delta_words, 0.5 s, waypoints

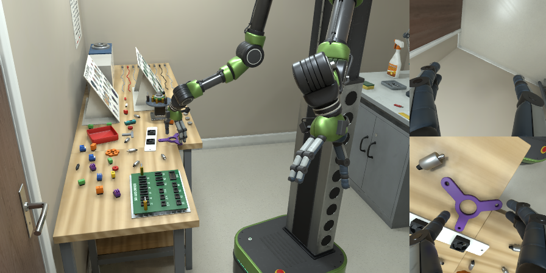R -136 822 1715, 0 100 0, 65 0 -76, 102, tips 0 -60 145, 12 59 146, -12 59 146. L 264 470 763, -15 88 -45, 87 33 35, 126, tips 0 75 145, 12 -74 147, -12 -74 147. Base. Camera 1654, 0 43 90, 100 -1 0

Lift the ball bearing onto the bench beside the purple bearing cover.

R left 4 up 46 away 14 tipaway 0 open 1t500499500i500500500m500500500 L right 0 tipaway 0 B500500500
